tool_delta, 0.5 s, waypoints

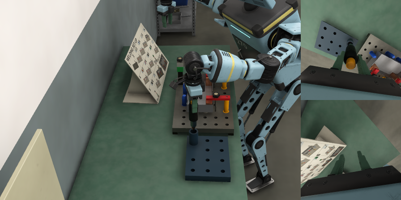R 31 928 2024, 0 100 0, 68 0 73, 40. L 106 936 1225, -1 100 1, -14 -1 99, 37. Base. Camera 1165, -4 59 81, 100 7 0

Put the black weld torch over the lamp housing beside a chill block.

R500500500 L471587455501500507490 B500500500
